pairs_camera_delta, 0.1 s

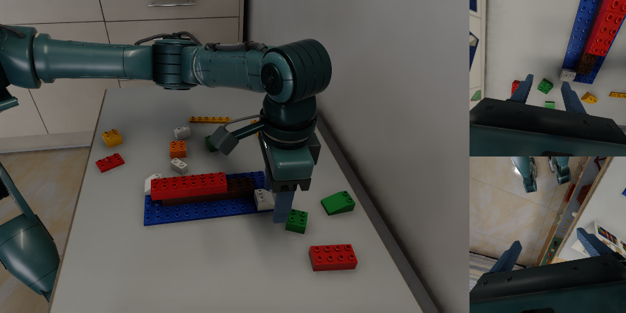R -393 61 190, -2 75 66, 73 -44 52, 110. L 62 63 505, -2 75 66, -11 -66 74, 56. Base. Camera 463, 2 -75 -66

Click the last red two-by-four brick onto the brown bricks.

R: position x=+0 y=+0 z=+0 | L: position x=+40 y=+23 z=-16 rotation rx=-0.2 ry=+1.2 rz=+0.2 | base forward=+0 left=+0 turn_left=+0.0
